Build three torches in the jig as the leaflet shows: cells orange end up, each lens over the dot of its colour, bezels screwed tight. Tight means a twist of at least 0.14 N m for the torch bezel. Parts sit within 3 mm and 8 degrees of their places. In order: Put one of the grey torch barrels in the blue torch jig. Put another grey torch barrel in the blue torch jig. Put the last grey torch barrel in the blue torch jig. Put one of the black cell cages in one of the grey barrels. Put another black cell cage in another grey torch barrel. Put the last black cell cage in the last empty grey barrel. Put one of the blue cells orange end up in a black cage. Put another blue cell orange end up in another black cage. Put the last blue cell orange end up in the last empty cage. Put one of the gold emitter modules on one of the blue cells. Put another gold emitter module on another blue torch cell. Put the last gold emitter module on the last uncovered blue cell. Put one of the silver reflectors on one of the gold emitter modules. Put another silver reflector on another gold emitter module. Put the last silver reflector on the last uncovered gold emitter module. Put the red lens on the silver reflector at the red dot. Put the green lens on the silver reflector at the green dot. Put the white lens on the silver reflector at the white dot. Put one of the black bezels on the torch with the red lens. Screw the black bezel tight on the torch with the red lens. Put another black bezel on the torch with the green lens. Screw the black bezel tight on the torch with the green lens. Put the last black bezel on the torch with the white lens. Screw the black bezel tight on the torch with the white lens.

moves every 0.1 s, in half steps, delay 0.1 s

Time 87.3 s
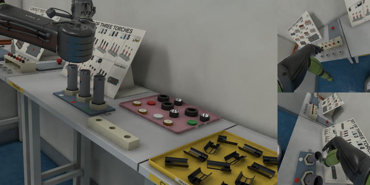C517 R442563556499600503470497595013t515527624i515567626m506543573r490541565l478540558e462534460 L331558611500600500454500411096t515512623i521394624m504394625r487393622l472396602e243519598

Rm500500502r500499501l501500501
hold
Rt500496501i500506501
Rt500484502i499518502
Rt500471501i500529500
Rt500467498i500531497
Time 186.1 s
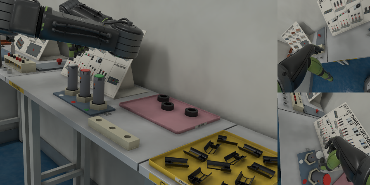C517 R443567557501600500504500600022t516522607i517572607m506544574r490540566l479539560e493533477 L362558581500600500455500411096t515512623i521394624m504394625r487393622l472396602e274519567

R500480498
R500482498
R500488498
hold
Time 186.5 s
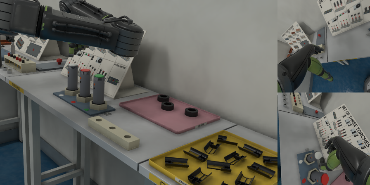C517 R443564557501600500504500600022t516522607i517572607m506544574r490540566l479539560e493531477 L362558581500600500455500411096t515512623i521394624m504394625r487393622l472396602e274519567

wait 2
Rt501498504i500504506m500500505
Rt501490513i501514515m499505523
Rt501478517i503525516m498528544
Rt500471512i504527509m497551544
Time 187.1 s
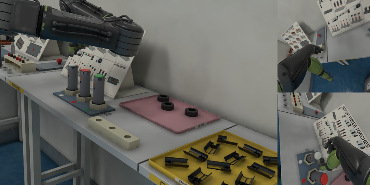C517 R443564557501600500504500600033t518516616i517583619m507545589r490540566l479539560e493531477 L362558581500600500455500411096t515512623i521394624m504394625r487393622l472396602e274519567

Rt500476504i505515503m500554527
Rt498488499i505504500m503537507
Rt498496499i503502500m503517500
hold
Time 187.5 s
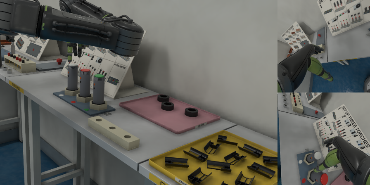C517 R443564557501600500504500600096t517489623i523603625m505602626r490540566l479539560e493531477 L362558581500600500455500411096t515512623i521394624m504394625r487393622l472396602e274519567

hold
Rm500501500
R500496496t499505501i500492501m500494500
R504486494t499511501i500485501m500489500
R511474489t500513501i500486501m500489500
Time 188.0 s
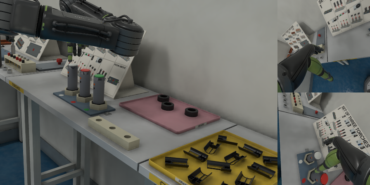C517 R443562557501600500504500600091t515493624i523597626m507600625r490540566l479539560e493531477 L362558581500600500455500411096t515512623i521394624m504394625r487393622l472396602e274519567

R531472476t500513500i501489500m500488500
R552476459500498500500t500512500i500496500m500488500
R569486446500496500500t500505500i500496500m500490500
R581496438500494500500t500505500i500496500m500495500
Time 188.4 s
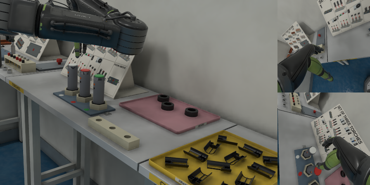C517 R454558549501600500503500600064t515508624i523587626m507585625r490540566l479539560e497528464 L362558581500600500455500411096t515512623i521394624m504394625r487393622l472396602e274519567

R583500438500492502500t500503500i500496500m500497500
R583502440500492502500i500499500
R585504446500494500500t500506500i500499500m500496499r500500498l500500498
R584504456500494500500t500502500i500499500m500499500r499500500l500500499
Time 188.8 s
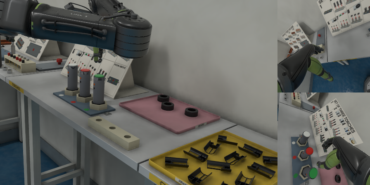C517 R472559535500600501497499600057t515511624i524584626m506582625r490540566l479539559e497524440 L362558581500600500455500411096t515512623i521394624m504394625r487393622l472396602e274519567

R585506470500494500500t500499500m500501500l500500501
R585506482500494498500r500500501l500500501
R586504498498494498500t500498500
R585504514500494500500
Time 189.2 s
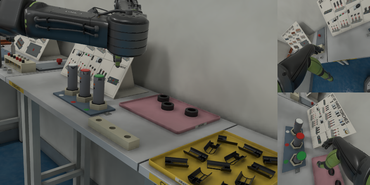C517 R491560531500600500493500600057t515511624i524583626m507583625r490540566l479539560e495523433 L362558581500600500455500411096t515512623i521394624m504394625r487393622l472396602e274519567

R584504528500494500500
R584504540500494498500e509512552
R583504550500492498500e510508572
R579506554500492498500
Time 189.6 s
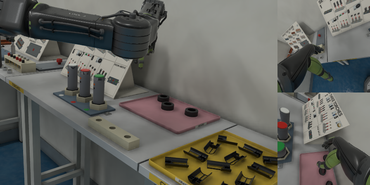C517 R510562539500600500487500599057t515511624i524583626m507583625r490540566l479539560e497525444 L362558581500600500455500411096t515512623i521394624m504394625r487393622l472396602e274519567

R573512552500494498500
R565522547500496498500
R554536539500496498500
R546546532502494498500
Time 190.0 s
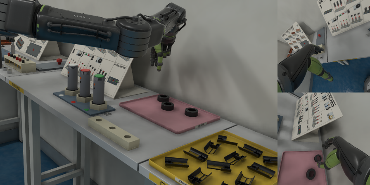C517 R525567550499600500483500598057t515511624i524583626m507583625r490540566l479539560e497528462 L362558581500600500455500411096t515512623i521394624m504394625r487393622l472396602e274519567

R535560524
R527570519500496498500
R519574511
R508568508
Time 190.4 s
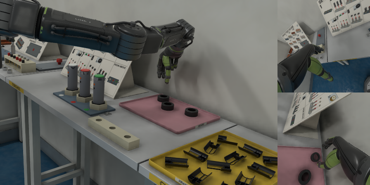C517 R532582554499600500479500598057t515511624i524583626m507583625r490540566l479539560e494534473 L362558581500600500455500411096t515512623i521394624m504394625r487393622l472396602e274519567

R502552502
R500532500
R500514498500500498500
hold
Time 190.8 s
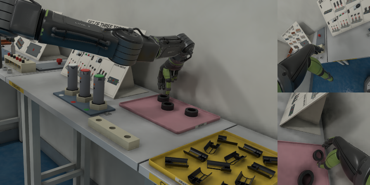C517 R533591555500600500479500598057t515511624i524583626m507583625r490540566l479539560e492537476 L362558581500600500455500411096t515512623i521394624m504394625r487393622l472396602e274519567

hold
hold
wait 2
R496496498
hold
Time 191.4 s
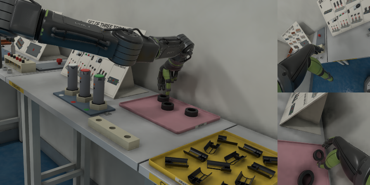C517 R532590555500600500479500598057t515511624i524583626m507583625r490540566l479539560e492537475 L362558581500600500455500411096t515512623i521394624m504394625r487393622l472396602e274519567

hold
hold
R498504498
R498512498
R498518498
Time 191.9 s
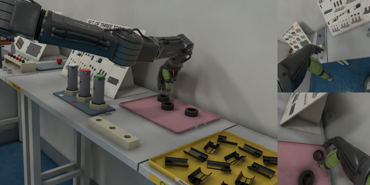C517 R532592555500600500479500598057t515511624i524583626m507583625r490540566l479539560e492538475 L362558581500600500455500411096t515512623i521394624m504394625r487393622l472396602e274519567

R498520498
R498518498
R498514498t500506500i500494500m500494500
R498506500t500511500i500488500m500488500
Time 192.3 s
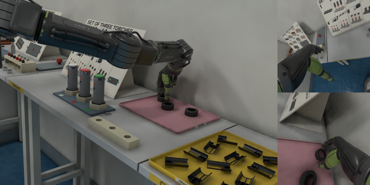C517 R532596555500600500479500598057t515511624i524583626m507583625r490540566l479539560e491540476 L362558581500600500455500411096t515512623i521394624m504394625r487393622l472396602e274519567

R498500500t500502500i500499500m500499500
Rt500508499i500497499m500497499r500500499l500500499
Rt501513498i499496499m500495498r500500497l501500497
Rt501518497i499491499m499491498
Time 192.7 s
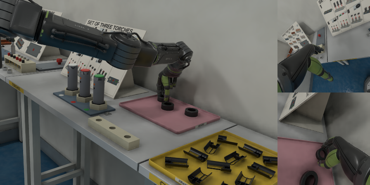C517 R532597555500600500479500598042t515519624i524577625m507576625r490540565l479539558e491540477 L362558581500600500455500411096t515512623i521394624m504394625r487393622l472396602e274519567

Rr500500497l501501497
R498492498t501516497i500491499m500491498r500500497l501500497
R498482498
R494464496500498500500r500500497l500500498
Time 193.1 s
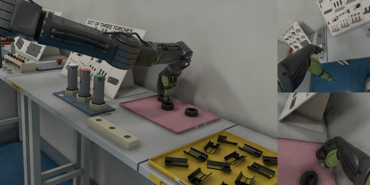C517 R532596555500600500479500598041t515520624i524576625m506575625r490540561l479539555e492539476 L362558581500600500455500411096t515512623i521394624m504394625r487393622l472396602e274519567

R486448491500494500500t501517496r500500497l500500498e513476475
R465440482500488500500
R446436471500480500500r499501498l500501498
R430442464500470500500
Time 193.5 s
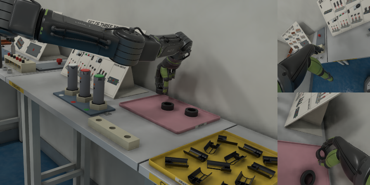C517 R527585552501600500472500596041t515520624i524575625m507575625r491540558l479539553e495535467 L362558581500600500455500411096t515512623i521394624m504394625r487393622l472396602e274519567

R420450458500464502500
R412456459500464502500t502517497r500501499l500501499
R410460461500464502500
R408462465500464502500
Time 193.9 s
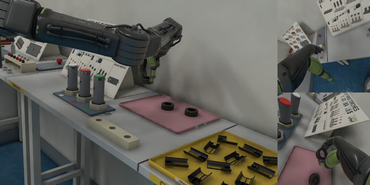C517 R510575544501600500449500586041t515520624i524575625m507575625r490541557l478541551e497532455 L362558581500600500455500411096t515512623i521394624m504394625r487393622l472396602e274519567

R406460471500464502500r500501499l500501499e503484480
R403460479498462502500
R403460485500462502500
R401460491500464500500
